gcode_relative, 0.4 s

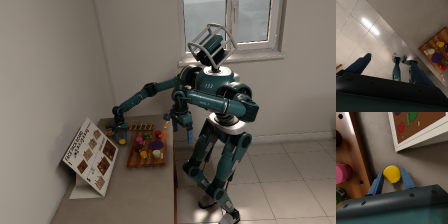R 583 -311 33, 12 21 -97, 86 -51 0, 45. L 470 299 351, 0 0 -100, 0 -100 0, 110. Base. Camera 990 1153 1017, -42 -78 -47, -85 51 -9

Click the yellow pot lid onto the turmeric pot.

T1 G91 G1 X-15.7 Y74.4 Z39.4 A0.0 B0.0 C0.0 S35.1
